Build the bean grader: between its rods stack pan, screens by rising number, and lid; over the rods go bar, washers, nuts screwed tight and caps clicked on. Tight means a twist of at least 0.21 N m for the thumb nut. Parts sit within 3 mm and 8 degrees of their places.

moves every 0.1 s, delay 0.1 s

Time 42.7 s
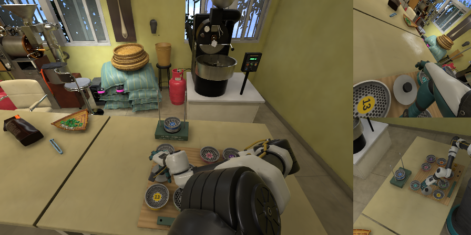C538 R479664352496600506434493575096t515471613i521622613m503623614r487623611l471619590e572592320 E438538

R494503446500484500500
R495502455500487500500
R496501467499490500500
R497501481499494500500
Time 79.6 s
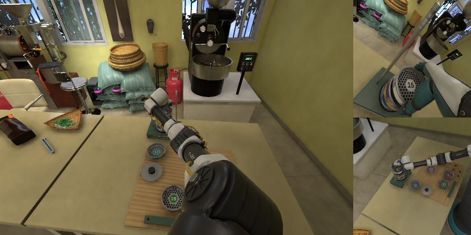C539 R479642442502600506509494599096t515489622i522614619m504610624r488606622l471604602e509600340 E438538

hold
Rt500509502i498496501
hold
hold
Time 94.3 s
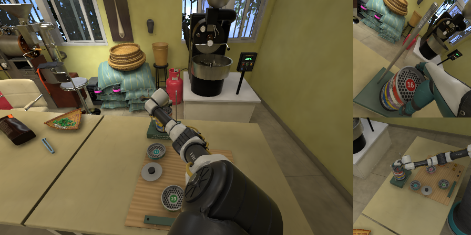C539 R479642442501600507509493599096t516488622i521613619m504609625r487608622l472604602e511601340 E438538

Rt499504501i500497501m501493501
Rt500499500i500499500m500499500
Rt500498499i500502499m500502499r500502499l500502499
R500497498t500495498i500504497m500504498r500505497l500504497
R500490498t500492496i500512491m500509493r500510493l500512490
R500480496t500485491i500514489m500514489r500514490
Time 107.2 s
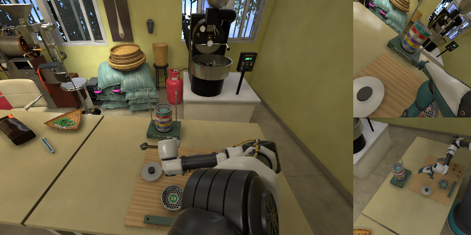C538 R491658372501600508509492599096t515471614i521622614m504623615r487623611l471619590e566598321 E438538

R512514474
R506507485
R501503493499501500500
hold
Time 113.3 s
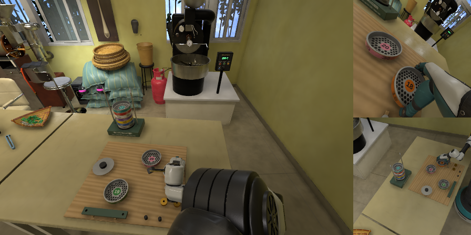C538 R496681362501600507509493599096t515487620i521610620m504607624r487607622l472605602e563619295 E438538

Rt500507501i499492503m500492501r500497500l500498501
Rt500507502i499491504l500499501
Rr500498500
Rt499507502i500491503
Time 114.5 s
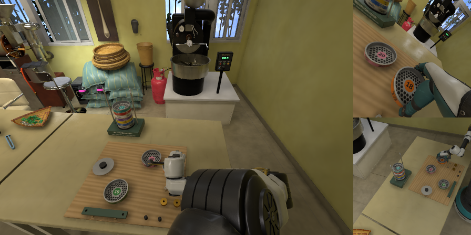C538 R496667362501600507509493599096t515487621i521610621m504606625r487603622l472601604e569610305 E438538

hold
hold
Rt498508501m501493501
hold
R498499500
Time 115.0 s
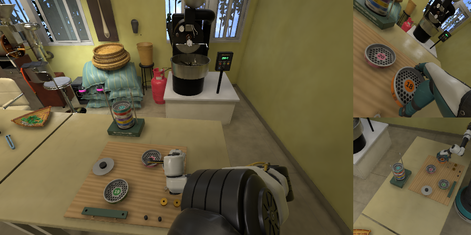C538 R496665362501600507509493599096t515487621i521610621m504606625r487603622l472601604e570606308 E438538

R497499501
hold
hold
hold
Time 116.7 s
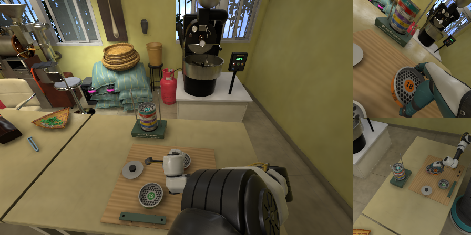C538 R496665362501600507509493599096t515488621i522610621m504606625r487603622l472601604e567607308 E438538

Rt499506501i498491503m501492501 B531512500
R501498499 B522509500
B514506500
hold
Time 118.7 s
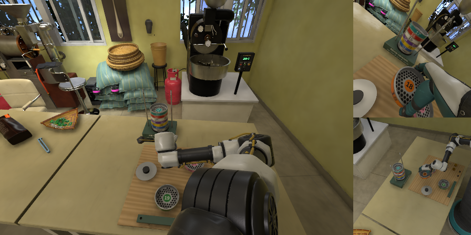C538 R485651380501600506508494599096t515487621i521610621m504606625r487603622l472601604e561593329 E438538

R476462541501499500500
R476463541
R477464542
R479465544
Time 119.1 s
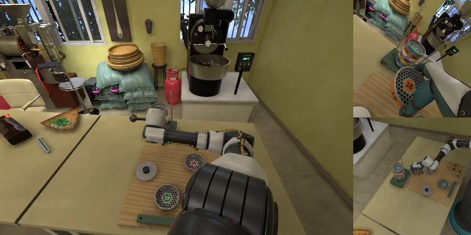C538 R476636397501600506507494600096t515487621i521610621m504606625r487603622l472601604e548599334 E438538

R483467547
R488470551
R497479554501501500500
R505487555501502500500
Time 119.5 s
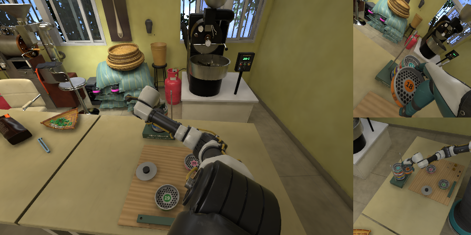C538 R470625414501600506507494600096t515487621i521610621m504606625r487603622l472601604e526603337 E438538

R509495552
R508498548502502499500
R505506534502501499500
R502512518
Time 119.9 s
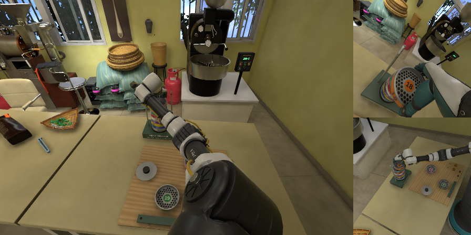C539 R472621438501600505509495599096t515487621i521610621m504606625r487603622l472601604e508596342 E438538

R501512506
hold
hold
hold
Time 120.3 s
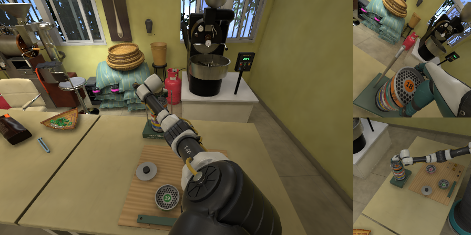C539 R472625443501600506509494599096t515487621i521610621m504606625r487603622l472601604e503594343 E438538

hold
hold
hold
R502497497
R503497496
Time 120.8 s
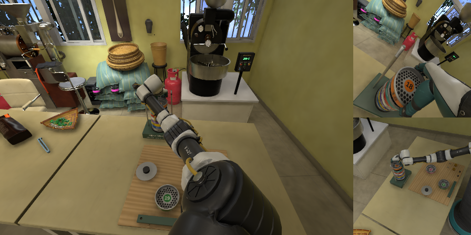C539 R472626443501600507509493599096t515487621i521610621m504606625r487603622l472601604e503594342 E438538

hold
hold
hold
R500501499500500501500
R499506499
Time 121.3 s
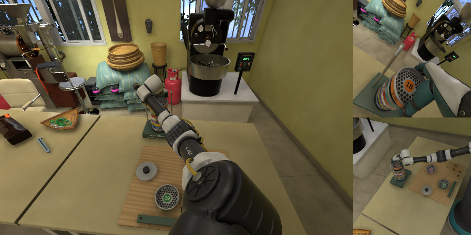C539 R473625443501600507509493599096t515487621i521610621m504606625r487603622l472601604e504595342 E438538

R499508499t499506501i500490503
R499507499
R500506498
R500506497
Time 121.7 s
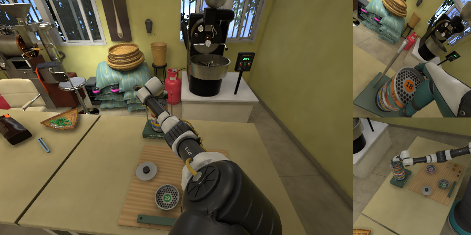C539 R472629443501600506509494599096t515487621i521610622m504606625r487603622l472601604e503595342 E438538

hold
hold
R501499498
hold
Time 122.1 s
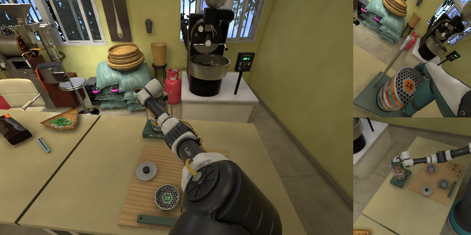C538 R472631443500600507509493599096t515487621i522609622m504606625r487603622l472601604e503596342 E438538

hold
Rt499503501i499496502m500496501
R501498498t499500500i500499500m500499500
Rt500498499i500502499m500502499r500502500l500502498
Rt499496498i500504497m500504498r500505500l500504497
R501489498t500491496i500511493m500511493r500517492l500512492
R500479496t504485492i500512491m500515490r500514492l499515489
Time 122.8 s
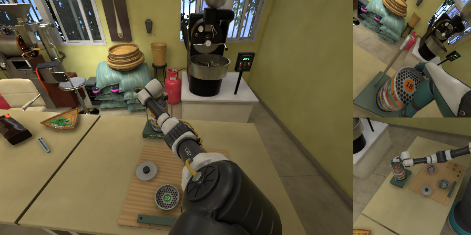C539 R472631443501600506509494599096t514484620i522612620m504608624r487605622l472603603e503596342 E438538

R497469487t501490495i500507495m500511492
R494467474500499500500t498495496m500507495r500507495
R492475460500498500500t498499499m500502499l500504496
R491485450500497500500
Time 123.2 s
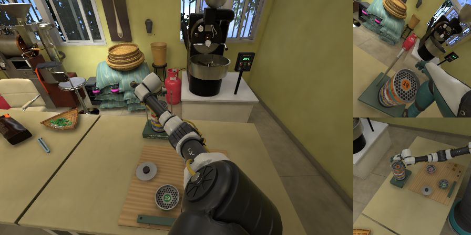C539 R471622439500600507509493599096t516472614i522622613m504622615r487619613l472616594e507596342 E438538

R492495444499496500500r500502499
R493499443499495500500
R495505444499494500500
R497511444499492500500
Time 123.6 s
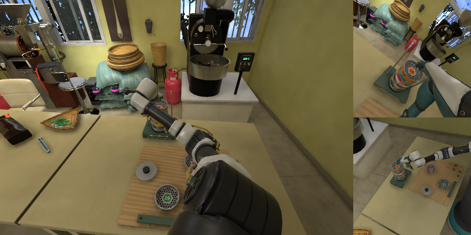C538 R467619416500600508503492600096t515471614i522622613m504623615r487623611l472618592e522602339 E438538

R501516446499492500500
R504520448499491500500
R506525450499491500500
R506528452499490500500
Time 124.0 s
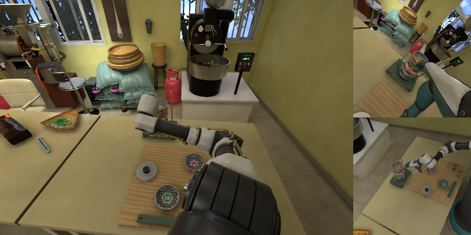C538 R468626396499600508491492599096t515471614i522622613m504623615r487623611l472618592e542599336 E438538

R505526457499491500500e537438512
R503524462498492500500e522442514
R501522467498493500500e509456511
R499515479e503476505
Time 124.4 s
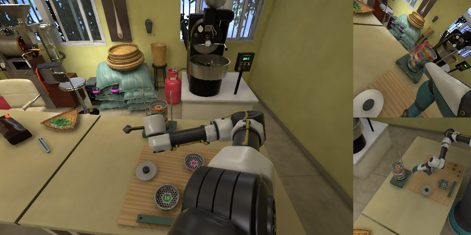C538 R471636380499600507480492598096t515471614i522622613m504623615r487623611l472618592e556580339 E438538

R498506491499498500500e500491502
hold
hold
hold
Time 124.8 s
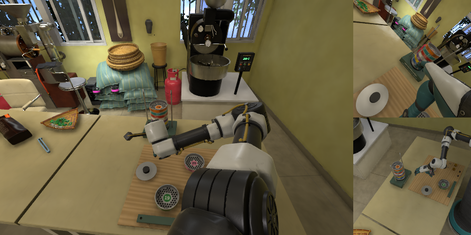C538 R471639376498600506477493597096t515471614i522622613m504623615r487623611l472618592e557574341 E438538

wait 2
R499499498
R499502496500499500500e502504497
R500508491499497500500e505507495
R502514485498494499500e508512491
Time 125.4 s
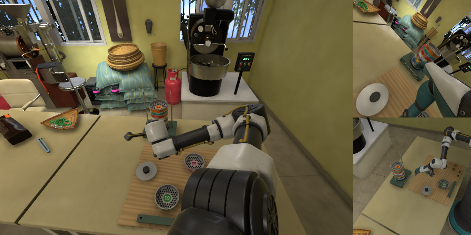C538 R471639375498600506477494597096t515471614i522622613m504623615r487623611l472618592e557575340 E438538

R504520478497492500500e512521486
R506524472497491500500e516525479
R508527468497490500500
R510528464498489501500
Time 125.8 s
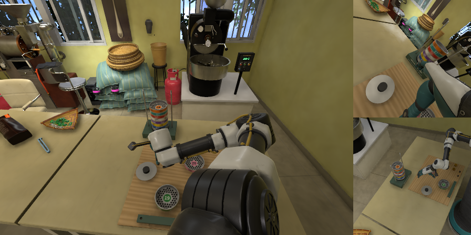C538 R473647368498600503468497595096t515471614i522622613m504623615r487623611l472618592e562582335 E438538

R511527460498489501500
R512524458499489501500
R513522458499489501500
R514518459500489501500
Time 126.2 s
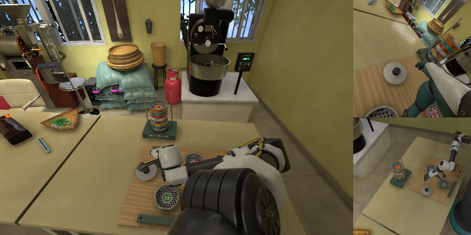C538 R478658353497600500454499589096t515471614i522622613m504623615r487623611l472618592e570595320 E438538

R514514462501491501500
R514510465502492501500
R513507469503493500500
R511504474503494500500
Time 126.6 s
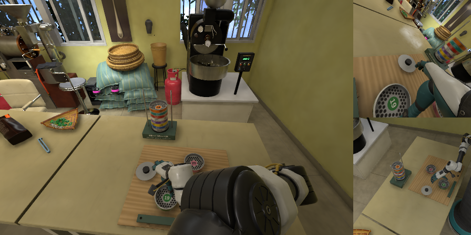C538 R483663339496600501444497582096t515471614i522622613m504623615r487623611l472618592e578601301 E438538

R509502479503496499500
R506500485502497499500
R503500489501498500500
R501500494
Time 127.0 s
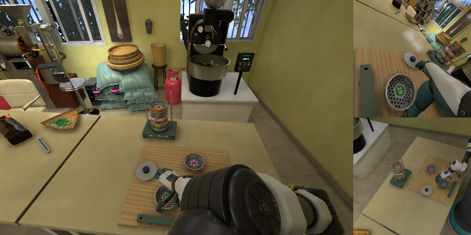C538 R489665330496600505437493577096t515471614i522622613m504623615r487623611l472618592e582602287 E438538

hold
hold
hold
hold
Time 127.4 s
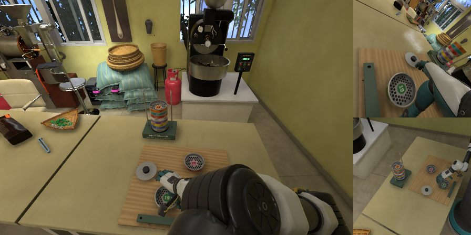C538 R490665328495600505436493577096t515471614i522622613m504623615r487623611l472618592e583602285 E438538

hold
R497499500
R496500500
hold
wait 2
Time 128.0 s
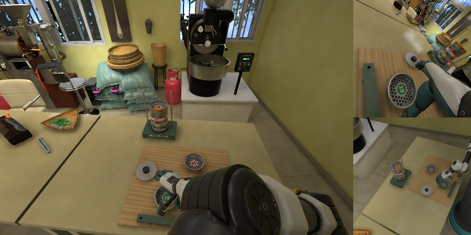C538 R489665329495600505436493577096t515471614i522622613m504623615r487623611l472618592e582603285 E438538

R498506499500499499500
R498513499
R498519500
R498521500501500500500
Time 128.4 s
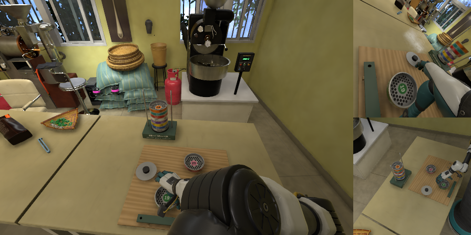C538 R489668328496600505436494576096t515471614i522622613m504623615r487623611l472618592e581605282 E438538

R498521500
R499519499
R499517499
R499515500
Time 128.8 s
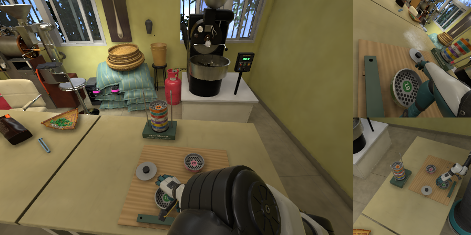C538 R489676329496600506436493576096t515471614i522622613m504623615r487623611l472618592e577611275 E438538

R498509500
hold
hold
hold
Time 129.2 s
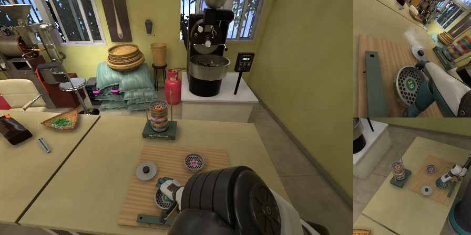C538 R489681329496600506436493576096t515471614i522622613m504623615r487623611l472618592e575613273 E438538

hold
hold
R500499500
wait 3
Rt500505503i499496503m500495504r500495504l500495505
R498498500
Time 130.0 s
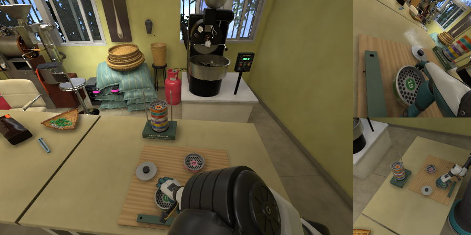C538 R489681329496600506436493576096t515471614i522622613m504623615r487623611l472618592e576612273 E438538

Ri500496503m500495504r500494504l500495505
Rt500502501i500496503m500494503r500494504l500495504
Rt500501501i500496503m500494504r500494504l500496503
Rt500502501i500496503m500494503r500495503l500496503
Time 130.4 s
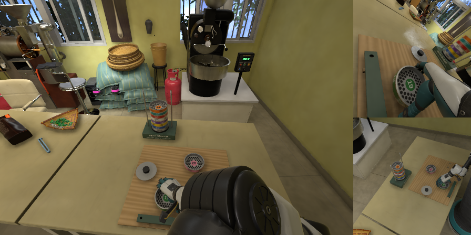C538 R489681329496600506436493576096t515476617i521617617m504616620r487616617l472610598e576612273 E438538

Rt500503502i500499501m500495503r500494503l500492505
Rt500505502i500501499m500495503r500494503
Rt500504503m500495503r500495503
Rt500505502i500501499m500499500r500495502l500499501
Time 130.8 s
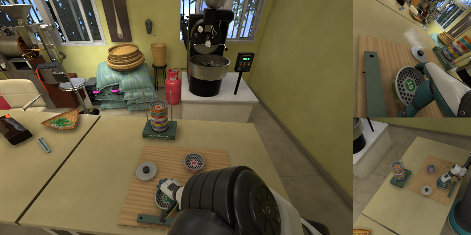C538 R489681329496600506436493576096t515480619i521615618m504610624r487609621l472602603e576612273 E438538

Rt500506503m500501499r500495501
Rt501505502i500499501m500498501r500499500l500502499
Rt500508502i500496502m500494502r500502500
Rt500513503i500493503m500490502r500502500
Rt500514503i500493503
Ri500493503m500489502r500499500
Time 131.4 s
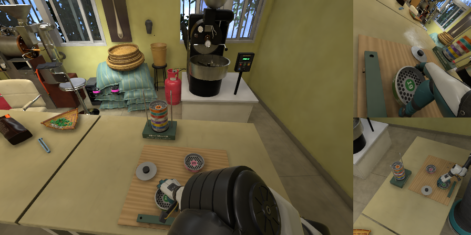C538 R489680329496600506436493576096t515487622i521614619m504609625r487607622l472604603e576612273 E438538

hold
Rt499510503
Rt498509502
R499498499
R499490499
R499478500
R496463504500501499500
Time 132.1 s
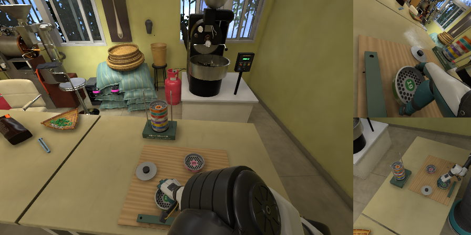C538 R489679329496600506436493576096t515488622i521614619m504609625r487606622l472604603e576612274 E438538

R491454510500503499500
R482459523500506500500i499492503m501487502
R473469536500510500500
R469476545500512500500
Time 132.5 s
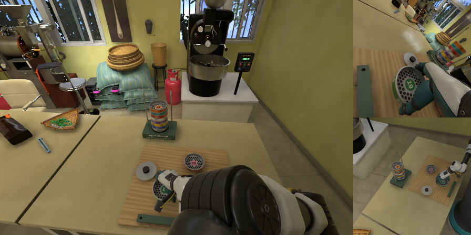C538 R486664334496600506439493579096t515489623i521614619m504610625r487606622l472604603e579605290 E438538

R470477546500513500500
R473476547501513499500
R476474547501513499500
R480472547501512500500t498508502
